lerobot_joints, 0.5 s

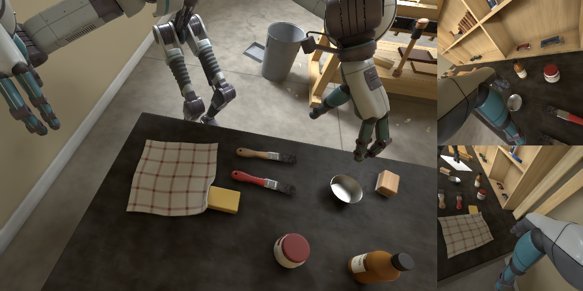R joints 18 70 63 117 82 -100 9, 495 -618 290, 0 0 -100, 100 0 0, 119, tips 21 -14 152, 30 130 154, 6 130 155. L joints 116 16 -63 90 45 -98 60, 852 -78 217, 0 0 -100, -100 0 0, 119, tips 22 14 152, 30 -130 154, 6 -130 154. Torso joints 280. Camera 962 -501 621, -46 33 -82, 54 84 3
{"right_j1.pos": 17.5, "right_j2.pos": 70.0, "right_j3.pos": 62.5, "right_j4.pos": 116.8, "right_j5.pos": 82.3, "right_j6.pos": -99.5, "right_j7.pos": 8.9, "right_grip.pos": 100, "right_thumb_x.pos": 21.2, "right_thumb_y.pos": -13.5, "right_thumb_z.pos": 151.9, "right_index_x.pos": 30.0, "right_index_y.pos": 129.5, "right_index_z.pos": 153.6, "right_middle_x.pos": 5.7, "right_middle_y.pos": 130.2, "right_middle_z.pos": 154.5, "left_j1.pos": 116.4, "left_j2.pos": 15.8, "left_j3.pos": -62.7, "left_j4.pos": 90.2, "left_j5.pos": 44.9, "left_j6.pos": -98.1, "left_j7.pos": 59.9, "left_grip.pos": 100, "left_thumb_x.pos": 21.6, "left_thumb_y.pos": 13.5, "left_thumb_z.pos": 151.9, "left_index_x.pos": 29.9, "left_index_y.pos": -129.7, "left_index_z.pos": 153.6, "left_middle_x.pos": 5.8, "left_middle_y.pos": -130.2, "left_middle_z.pos": 154.5, "t1.pos": 279.5}

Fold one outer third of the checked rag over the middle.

{"right_j1.pos": 17.5, "right_j2.pos": 70.2, "right_j3.pos": 61.1, "right_j4.pos": 115.8, "right_j5.pos": 83.5, "right_j6.pos": -97.8, "right_j7.pos": 6.0, "right_grip.pos": 88, "right_thumb_x.pos": 21.3, "right_thumb_y.pos": -3.1, "right_thumb_z.pos": 153.1, "right_index_x.pos": 30.0, "right_index_y.pos": 119.1, "right_index_z.pos": 154.8, "right_middle_x.pos": 5.7, "right_middle_y.pos": 119.4, "right_middle_z.pos": 154.5, "left_j1.pos": 115.5, "left_j2.pos": 16.2, "left_j3.pos": -62.2, "left_j4.pos": 92.2, "left_j5.pos": 47.0, "left_j6.pos": -95.3, "left_j7.pos": 54.6, "left_grip.pos": 88, "left_thumb_x.pos": 21.6, "left_thumb_y.pos": 3.1, "left_thumb_z.pos": 153.1, "left_index_x.pos": 29.9, "left_index_y.pos": -119.2, "left_index_z.pos": 154.7, "left_middle_x.pos": 5.8, "left_middle_y.pos": -119.4, "left_middle_z.pos": 154.4, "t1.pos": 279.5}
